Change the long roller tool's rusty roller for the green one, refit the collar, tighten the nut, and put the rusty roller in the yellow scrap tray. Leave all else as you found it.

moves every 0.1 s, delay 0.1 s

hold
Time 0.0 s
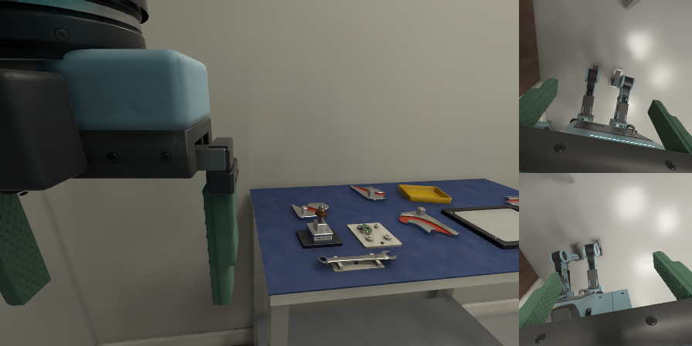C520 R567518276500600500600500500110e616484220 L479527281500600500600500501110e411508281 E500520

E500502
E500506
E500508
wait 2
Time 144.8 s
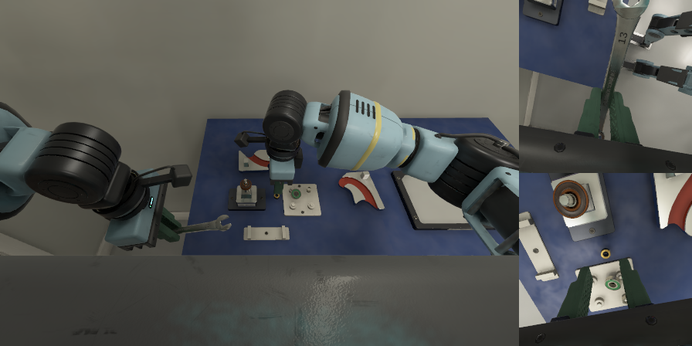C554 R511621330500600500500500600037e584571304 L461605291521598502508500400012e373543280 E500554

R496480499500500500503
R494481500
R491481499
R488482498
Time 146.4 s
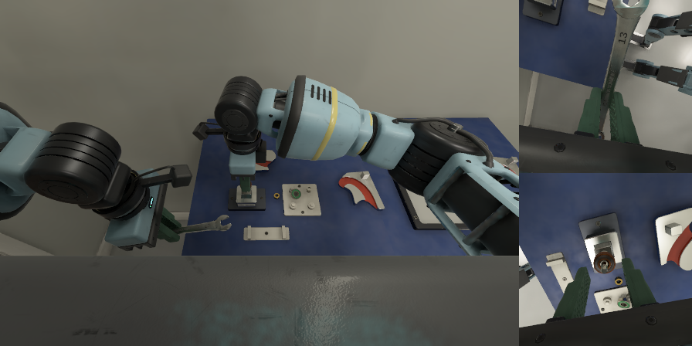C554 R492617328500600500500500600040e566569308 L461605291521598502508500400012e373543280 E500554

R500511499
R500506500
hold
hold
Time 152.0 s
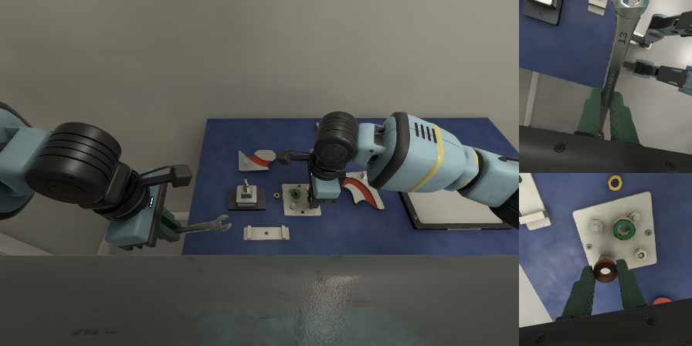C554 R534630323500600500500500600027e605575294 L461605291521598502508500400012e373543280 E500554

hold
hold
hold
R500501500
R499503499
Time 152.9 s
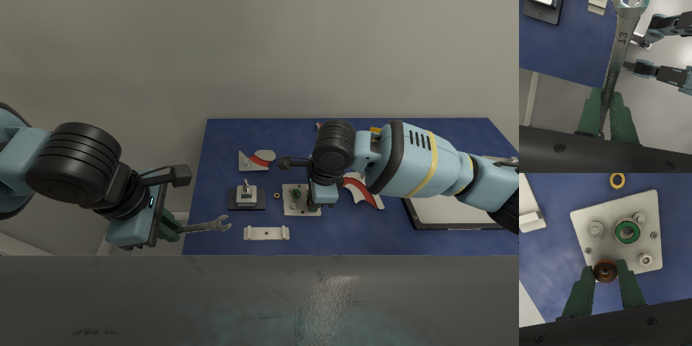C554 R533632322500600500500500600027e605576293 L461605291521598502508500400012e373543280 E500554

R501503500
R500503500
R500503500
R500503500
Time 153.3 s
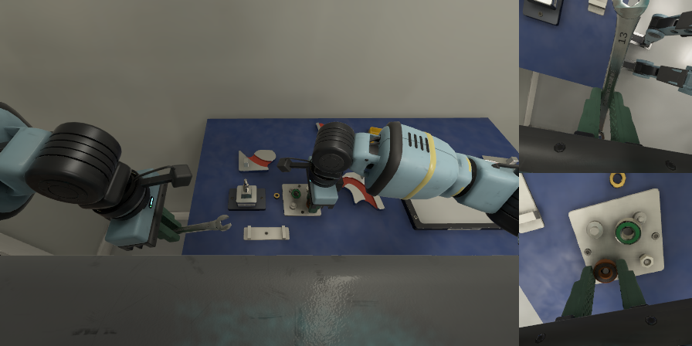C554 R533634322500600500500500600027e605577293 L461605291521598502508500400012e373543280 E500554

R500503500
R500500500
hold
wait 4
R500500500500500500514
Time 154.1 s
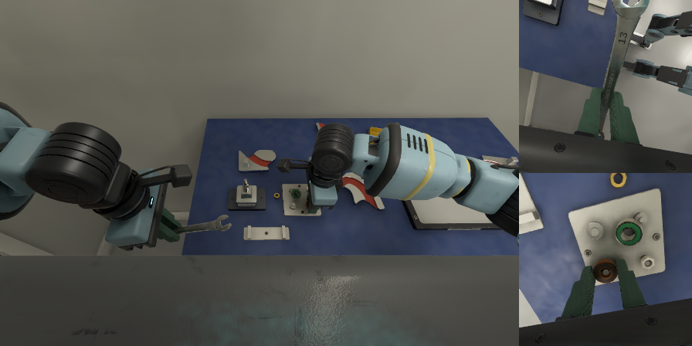C554 R533634322500600500500500600027e605577293 L461605291521598502508500400012e373543280 E500554

R500500500500500500509
hold
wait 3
R500499500
R500497500
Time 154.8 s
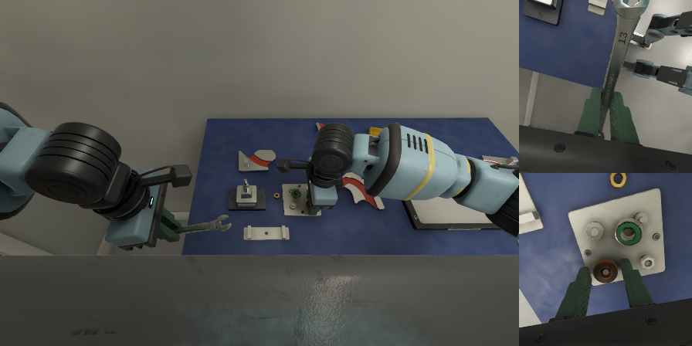C554 R533634322500600500500500600036e605577293 L461605291521598502508500400012e373543280 E500554

R500495500
R500495500
R500495500
R499495500
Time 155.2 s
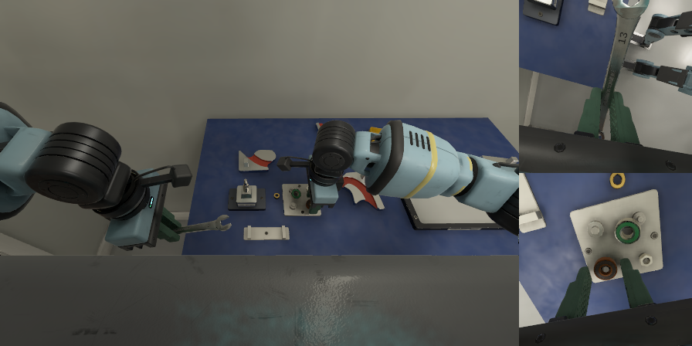C554 R533632322500600500500500600036e605576293 L461605291521598502508500400012e373543280 E500554

R499494500501505502500
R499493500502510503500
R499493501502513504500
R497493501502514504500
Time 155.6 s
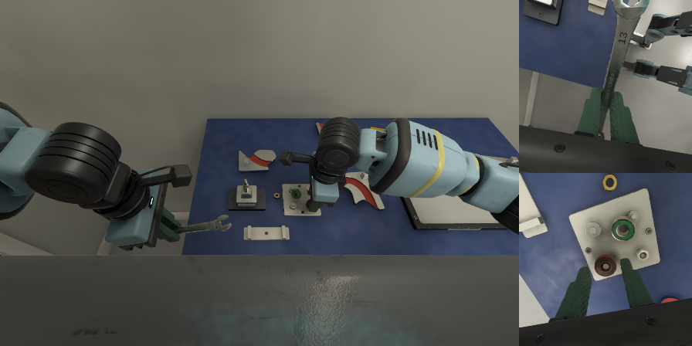C554 R533629323496600503513498599036e607576292 L461605291521598502508500400012e373543280 E500554

R497494501502515504500
R497493502502515505500
R496494503503515505500
R494496504503515505500
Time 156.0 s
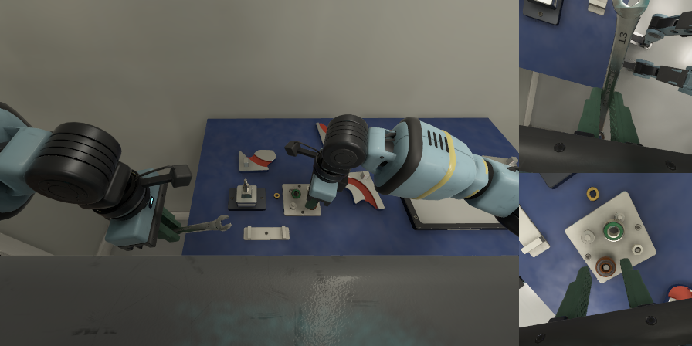C554 R532626324490599508535496594036e608577290 L461605291521598502508500400012e373543280 E500554

R493498504502515505500
R492499505502515504500
R493501506503516504500
R494503505503515505500
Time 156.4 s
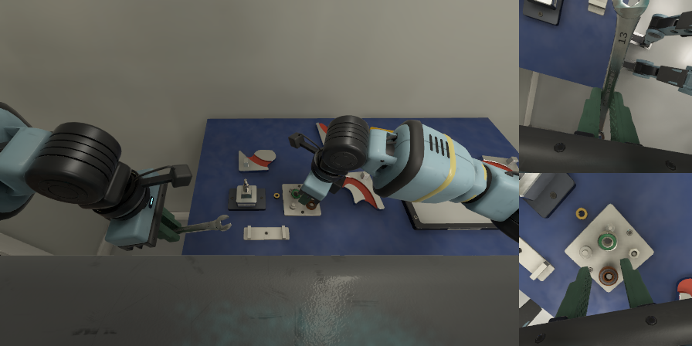C554 R528626326486598515559496581036e607580290 L461605291521598502508500400012e373543280 E500554

R495503504503514505500
R496503504503514504500
R496504504502514504500
R496505504502514504500
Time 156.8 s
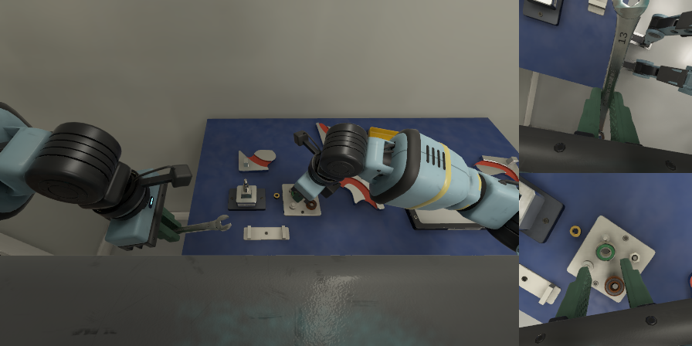C554 R526627328483596522575498567036e607583288 L461605291521598502508500400012e373543280 E500554

R496505503502513504500
R497504503502511504500
R498504503502510503500e500503498
R499503503502509502500
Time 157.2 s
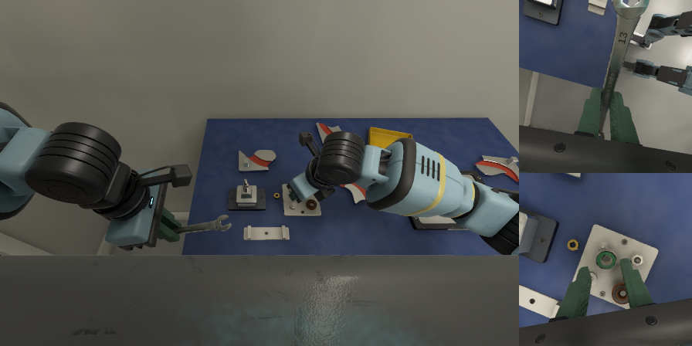C554 R525629329483595528585500553036e606586286 L461605291521598502508500400012e373543280 E500554

R499503502
R499503501
R500502500500500500500
R500501500
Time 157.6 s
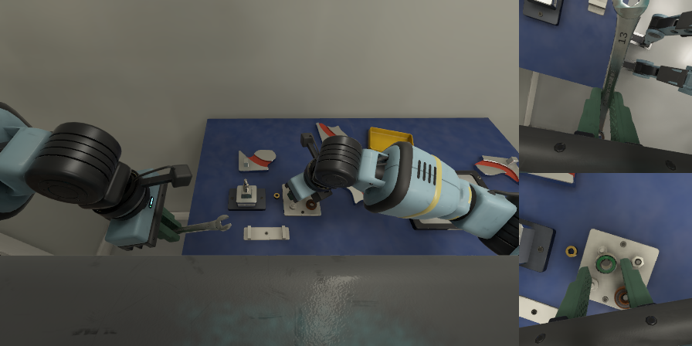C554 R525630329483594529586500551036e606587286 L461605291521598502508500400012e373543280 E500554

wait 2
R500501500
R500503501
R500504502
R500504502
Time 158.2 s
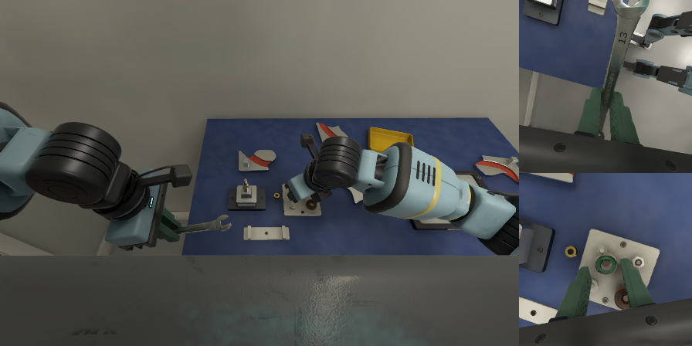C554 R525631330483594529586500551036e605587286 L461605291521598502508500400012e373543280 E500554

R499504502
R499504502
R499505502
R499505501
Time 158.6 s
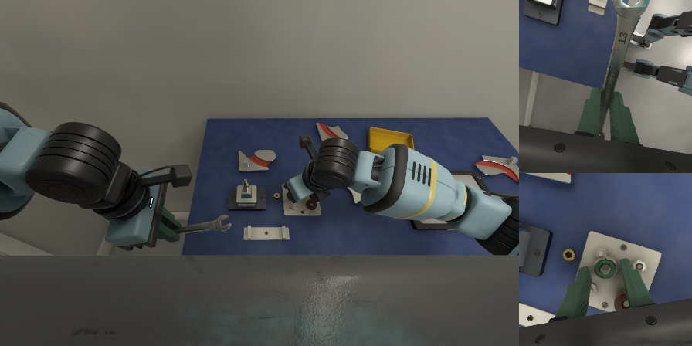C554 R524633331483594529586500551036e605588286 L461605291521598502508500400012e373543280 E500554

R499505501
R499504501
R499503501
hold
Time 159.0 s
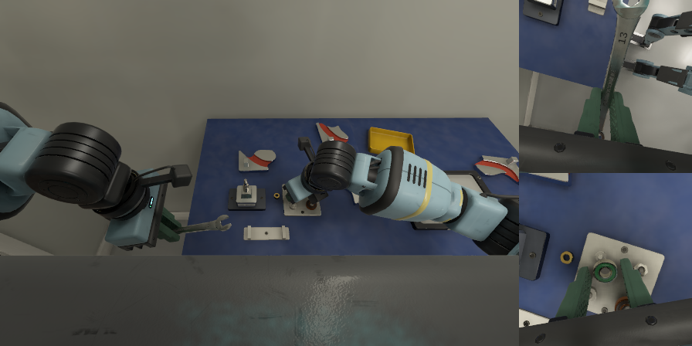C554 R524635331483594529586500551036e604588286 L461605291521598502508500400012e373543280 E500554

hold
hold
R500500500500500500495
hold
hold
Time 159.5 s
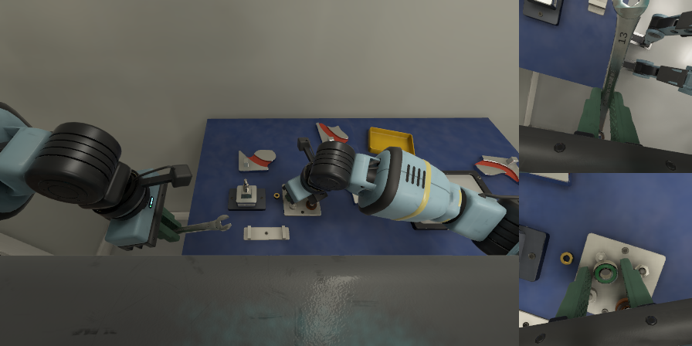C554 R524635331483594529586500551031e604588286 L461605291521598502508500400012e373543280 E500554

hold
R500500500500500500490
hold
hold
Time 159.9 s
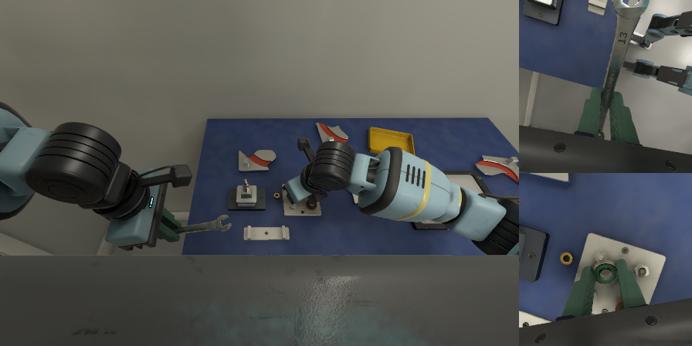C554 R524635331483594529586500551027e604588286 L461605291521598502508500400012e373543280 E500554

hold
R500500500500500500493
R500500500500500500504
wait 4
R500496500
R500491499
R500488499
R500488499
R500486500499497499500
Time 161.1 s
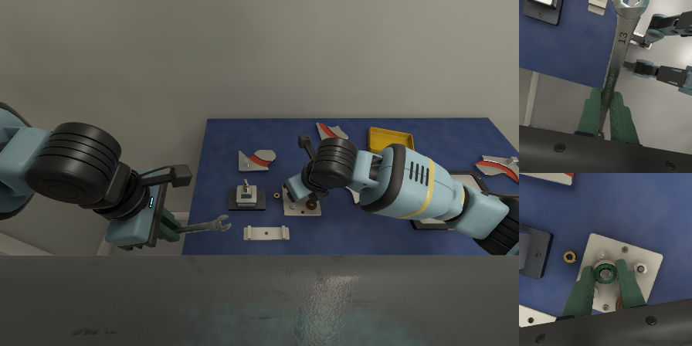C554 R524631331483594529586500551027e604587287 L461605291521598502508500400012e373543280 E500554

R499484499499493498500
R497483499498490497500
R496484498498488497500
R494483498498487497500
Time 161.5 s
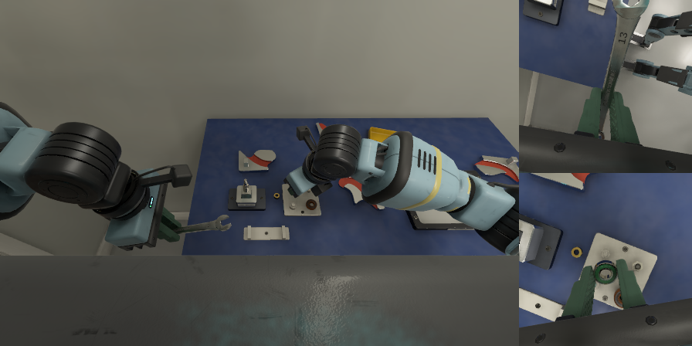C554 R523625331483595525580498560027e604583290 L461605291521598502508500400012e373543280 E500554

R494483498498487496500
R493483499497487496500
R491484499497487496500
R489484499498487496500
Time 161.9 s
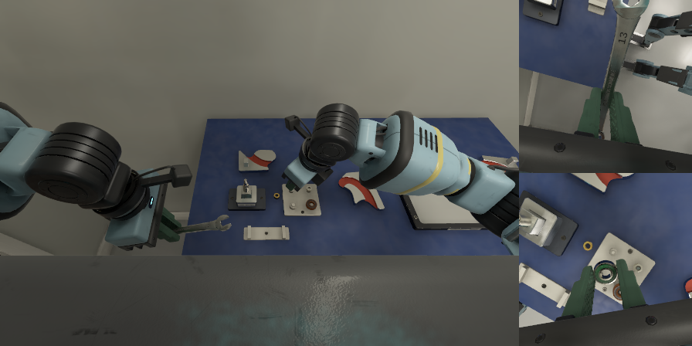C554 R520616330484597517564497577027e600578295 L461605291521598502508500400012e373543280 E500554

R487484499498486496500
R486486499497486495500
R484488498497486495500
R483490498498486496500
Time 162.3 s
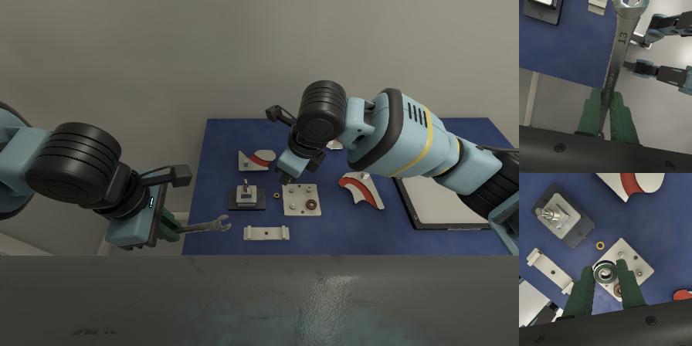C554 R514611329488599512549496587027e592573301 L461605291521598502508500400012e373543280 E500554

R483491499498486496500
R483492500498486496500
R482494500498487496500
R482497500498487496500
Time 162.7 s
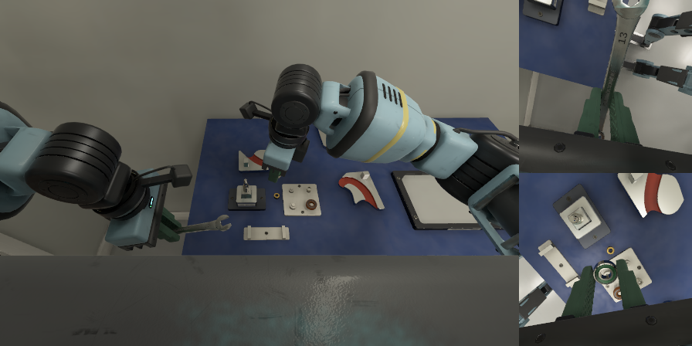C554 R506607329492600506526497596027e582570305 L461605291521598502508500400012e373543280 E500554

R483499499498487496500
R484500499498488497500e480491506
R483502499498489497500
R484503499498490497500
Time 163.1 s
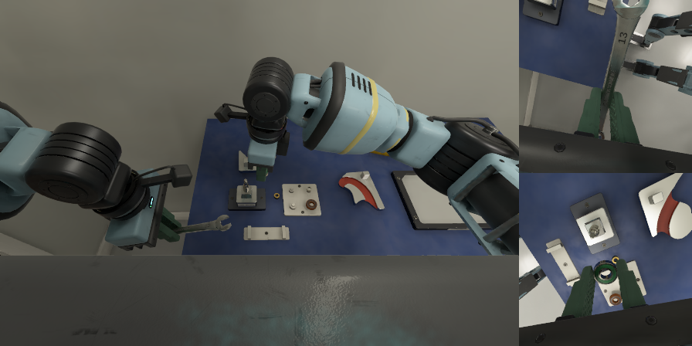C554 R499607328497600501508499600027e573566308 L461605291521598502508500400012e373543280 E500554

R486506499498491498500
R488506500500494499500
R490508500
R493508500500500500500
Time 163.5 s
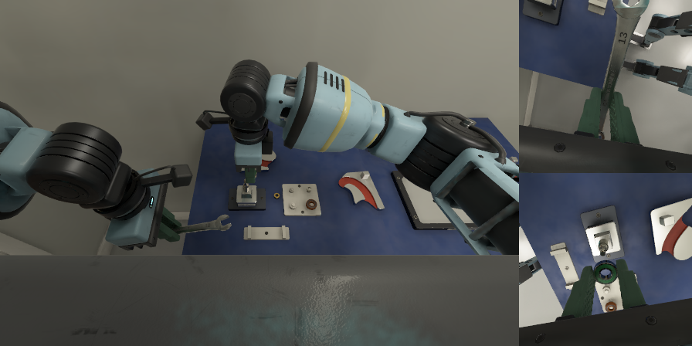C554 R494609328500600500499500600027e567567309 L461605291521598502508500400012e374543280 E500554

R496508500
R497505499
R499502499
R500500500
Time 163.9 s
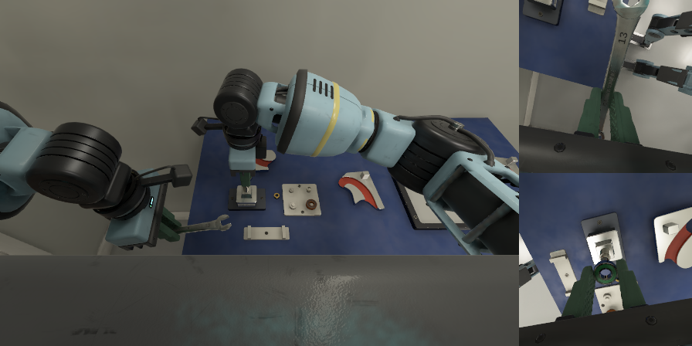C554 R492612328500600500499500600027e566568308 L461605291521598502508500400012e373543280 E500554

hold
hold
R499502500
R498505500
R498506500
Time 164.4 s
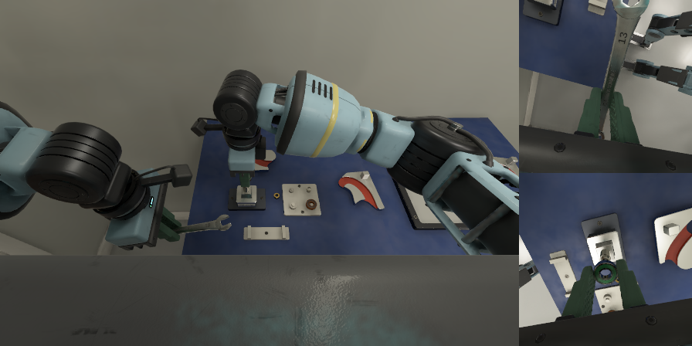C554 R491613328500600500499500600027e565568308 L461605291521598502508500400012e373543280 E500554

R500506501
R501506501
R500506500
R500506499
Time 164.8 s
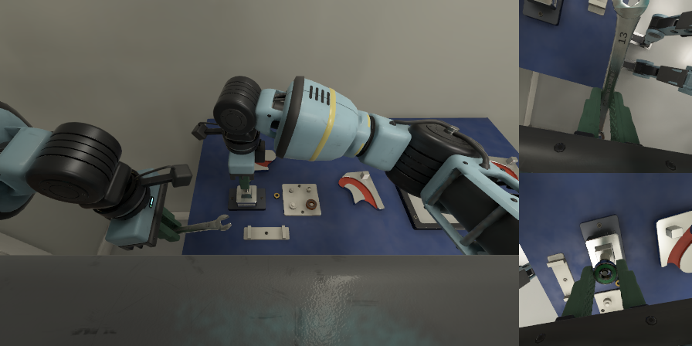C554 R491616328500600500499500600027e565569308 L461605291521598502508500400012e373543280 E500554

R500506499
R500504500
hold
hold
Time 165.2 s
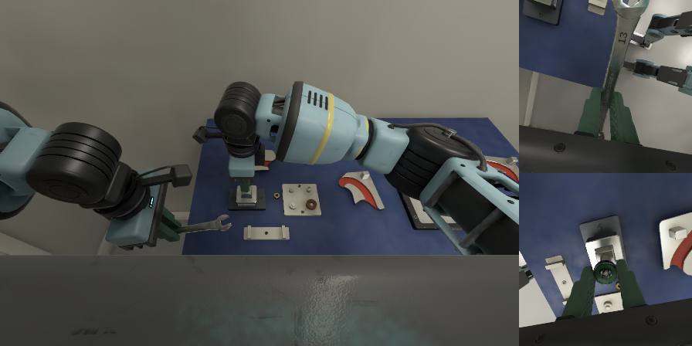C554 R491618328500600500499500600027e565570307 L461605291521598502508500400012e373543280 E500554

hold
R500501500
R499501500
R499502500
R500502500
R500502500
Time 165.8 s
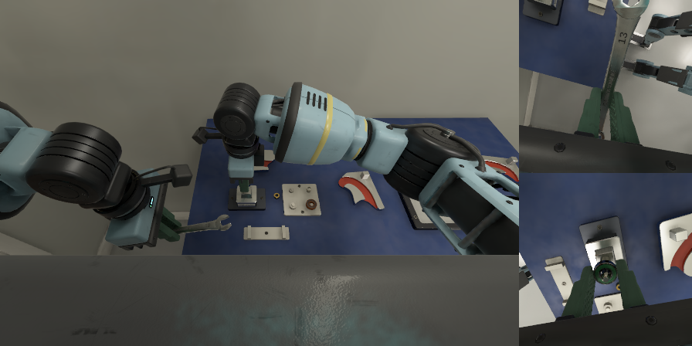C554 R491618328500600500499500600027e565571307 L461605291521598502508500400012e373543280 E500554

R500502500
R500503500
R500505500
R500500500
hold
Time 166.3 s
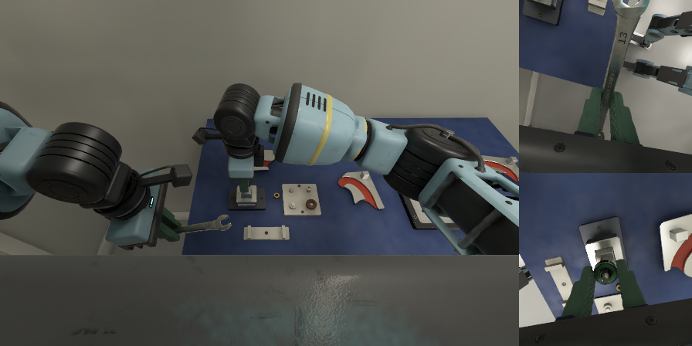C554 R491619328500600500499500600027e565571307 L461605292521598502508500400012e373543281 E500554

hold
hold
hold
hold
R500500500500500501500
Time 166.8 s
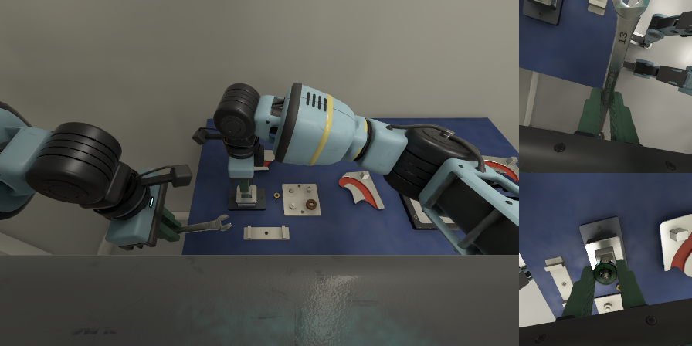C554 R491618328500600500499500600027e565571307 L461605291521598502508500400012e373543280 E500554

R500500500500500503500
R500499500500500504500
R501499500500500504500
R501500500500500504500
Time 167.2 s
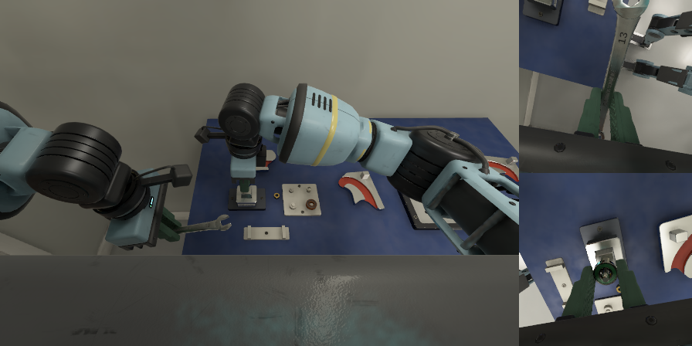C554 R491618328494600500499500600027e568572307 L461605291521598502508500400012e373543280 E500554

R500501500500500505500
R500500500500500504500
R501500500500500503500
R501500500500500502500
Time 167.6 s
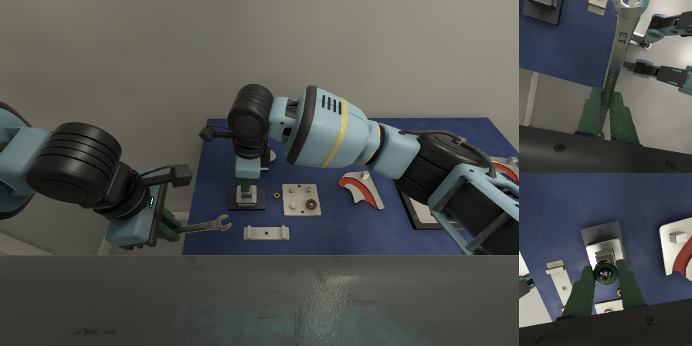C554 R491618328489599500499500600027e571573306 L461605291521598502508500400012e373543280 E500554

hold
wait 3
R499501499
hold
R500501500
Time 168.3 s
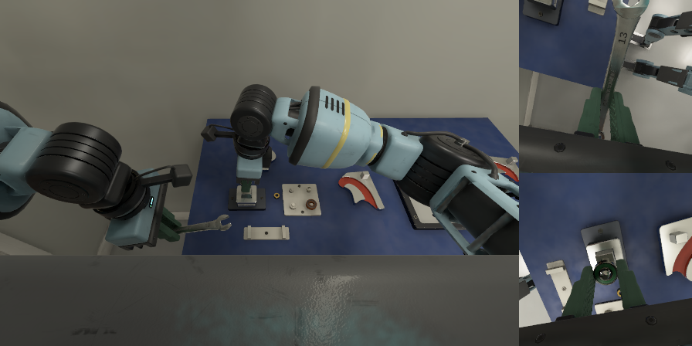C554 R491619328488599500499500600027e571574306 L461605291521598502508500400012e373543280 E500554

hold
R500501500
R500501500
R500502500
hold
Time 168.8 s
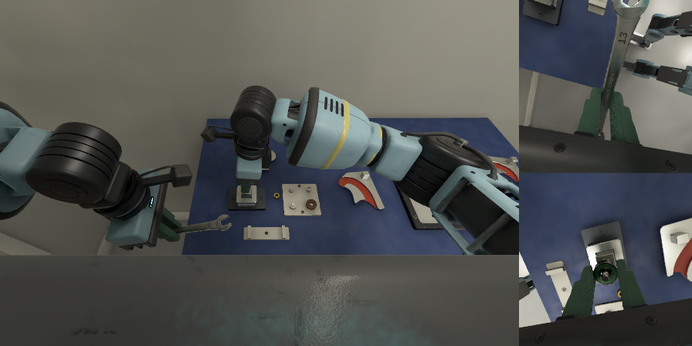C554 R491619328488599500499500600027e571574306 L461605291521598502508500400012e373543280 E500554

R499501500
R499501500
R500501500
R501501500
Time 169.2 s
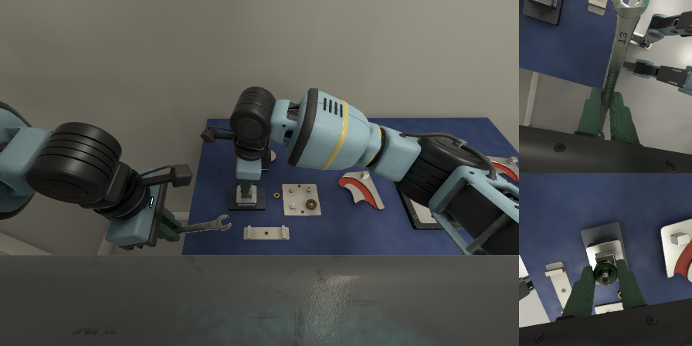C554 R491620328488599500499500600027e571574306 L461605291521598502508500400012e373543280 E500554

R500501500
R500501500
R500501500
R500502500
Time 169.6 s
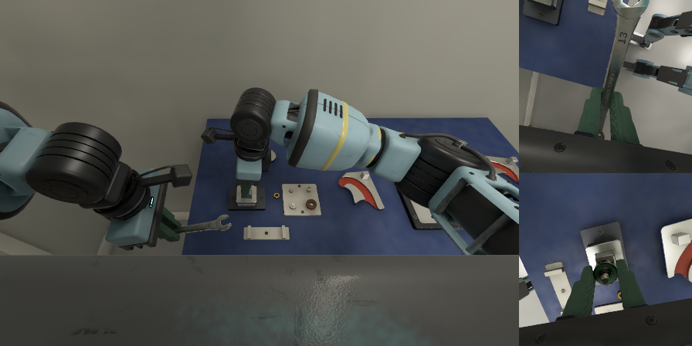C554 R491620328488599500499500600027e571574306 L461605291521598502508500400012e373543280 E500554

hold
R500500500
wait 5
R500500500500500500515
R500500500500500500511
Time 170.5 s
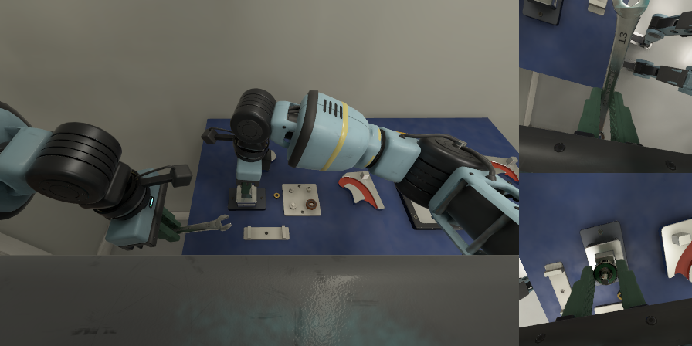C554 R491620328488599500499500600027e571574306 L461605291521598502508500400012e373543280 E500554

hold
hold
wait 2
R500495500
R500491500
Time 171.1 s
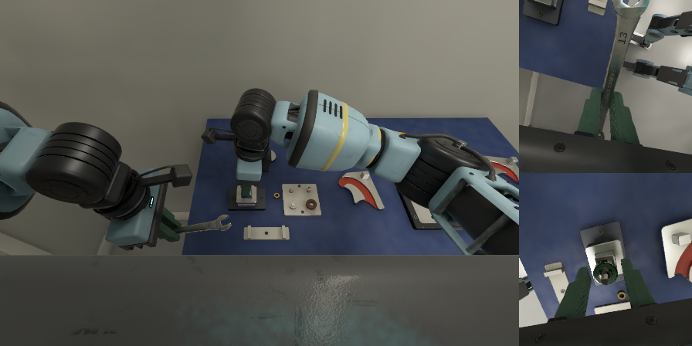C554 R491620328488599500499500600038e571574306 L461605291521598502508500400012e373543280 E500554

R501488500
R503487499
R505486500
R507486500500500499500
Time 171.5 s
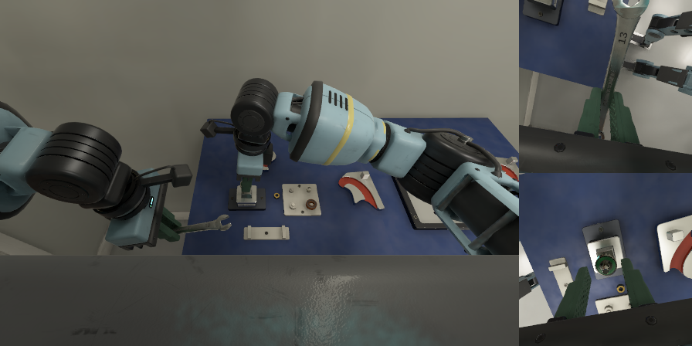C554 R492614328488599500499500600038e572572307 L461605291521598502508500400012e373543280 E500554

R510488501500500498500
R514490501500500498500
R518495502500500497500
R520500502500500497497
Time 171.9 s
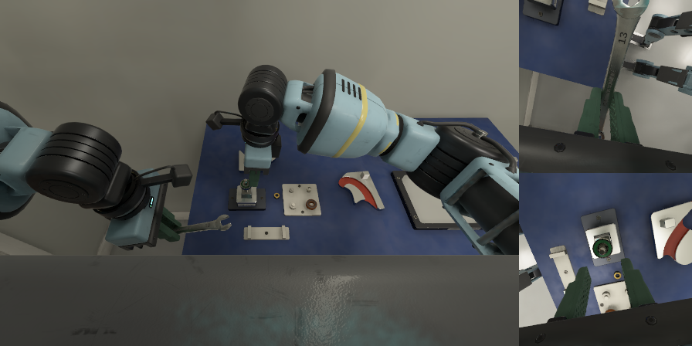C554 R499610329492600500499500600038e576569307 L461605291521598502508500400012e373543280 E500554

R520506502500500497500
R518510502500500497500
R516514502500500497500
R513516502500500498500
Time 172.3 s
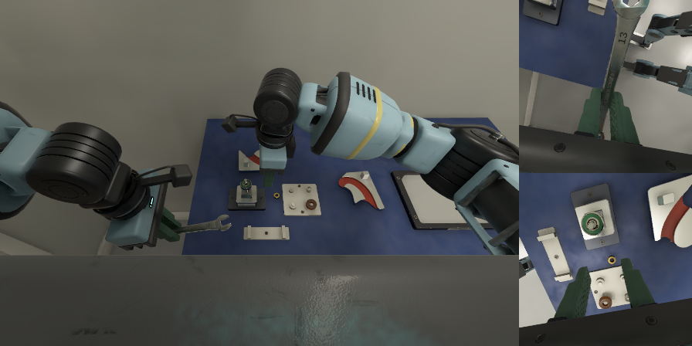C554 R506614329495600500499500600035e581570306 L461605291521598502508500400012e373543280 E500554

R511518502500500498493
R510519501500500497491
R508520500
R505519500500501498500
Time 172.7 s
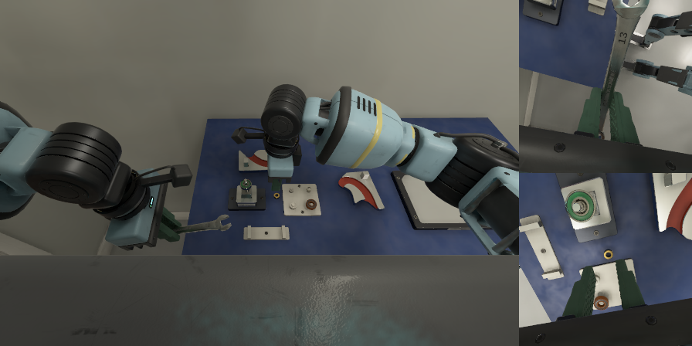C554 R511623330499600500499500600026e583574304 L461605291521598502508500400012e373543280 E500554

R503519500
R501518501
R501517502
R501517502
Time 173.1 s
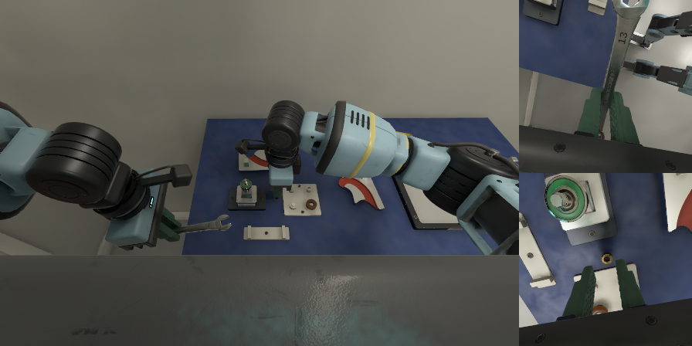C554 R511631330500600500500500600026e583577302 L461605291521598502508500400012e373543280 E500554

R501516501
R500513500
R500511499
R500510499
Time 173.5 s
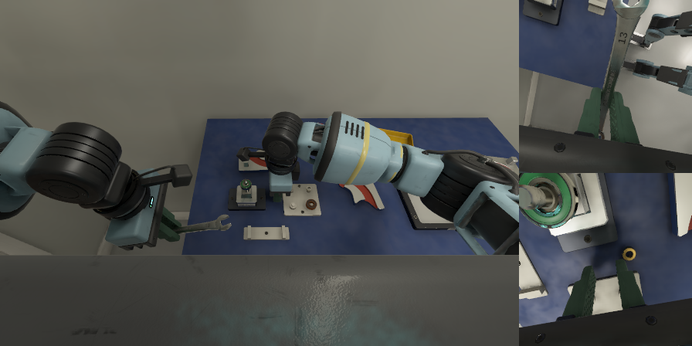C554 R511636330500600500500500600026e583580301 L461605291521598502508500400012e373543280 E500554

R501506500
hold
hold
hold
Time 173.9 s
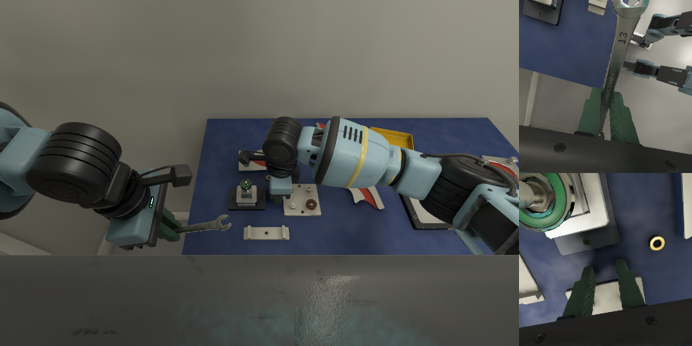C554 R512637331500600500500500600026e583580301 L461605291521598502508500400012e373543280 E500554

R499497500
R499494500
R499492502500503500500
R499491504500507500500
R498491506500510500500e497494504
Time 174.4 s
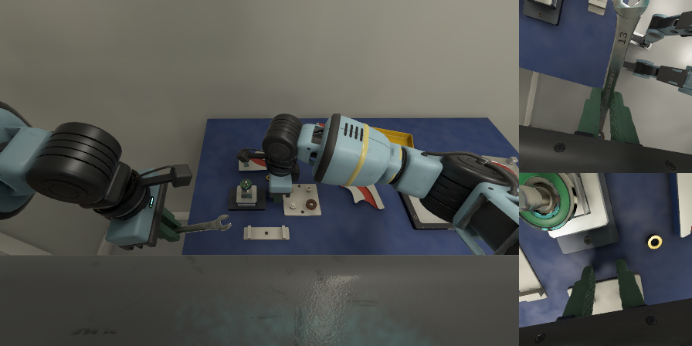C554 R511634331500600500505500600026e582579301 L461605291521598502508500400012e373543280 E500554

R497491508500513500500
R497492509500514500500
R496493510500514500500
R496495512500515500500
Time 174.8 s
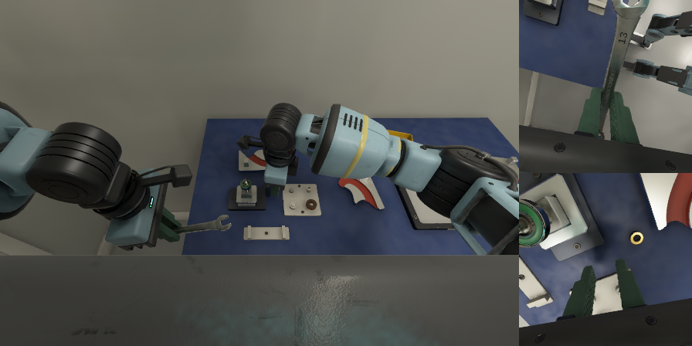C554 R510631335500600500525500597026e580577303 L461605291521598502508500400012e373543280 E500554

R495496514500516500500
R495498514500515500500
R496500513500515500500
R496502511500514500500
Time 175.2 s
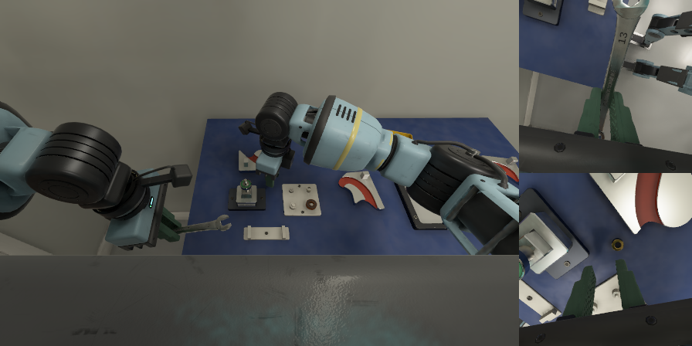C554 R508630340500600500544500590026e575577304 L461605291521598502508500400012e373543280 E500554

R497503510500513500500
R497505509501512500500
R498506507501511500497
R499507504500508500497
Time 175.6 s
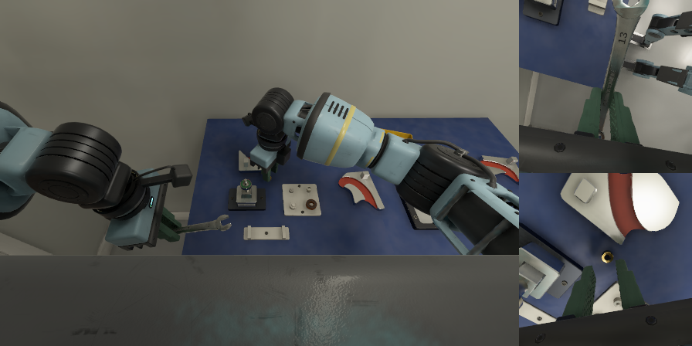C554 R507631344500600500561500580025e572578304 L461605291521598502508500400012e373543280 E500554

R500507502500504500500
hold
hold
hold
